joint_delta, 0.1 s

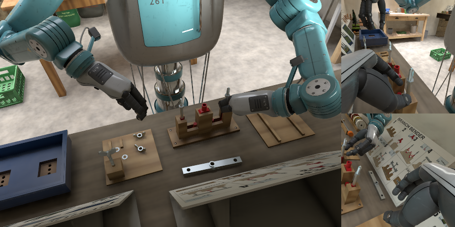R joints 35 52 -29 120 69 -64 11, 448 -174 173, -1 28 -96, 79 59 16, 34, tips 15 23 124, 21 71 125, 4 71 125. L joints 69 13 -67 40 117 -99 -51, 440 77 111, -70 -6 -71, -1 100 -7, 11, tips 15 -29 124, 15 -65 125, 6 -44 72. Torso joints 359. Base. Camera 856 -161 565, -68 12 -72, 24 97 -6

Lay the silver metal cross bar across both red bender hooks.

R547388414473298432657499t500500500i500500500m500500500 L527533479540531522527499t500500500i500500500m500500501
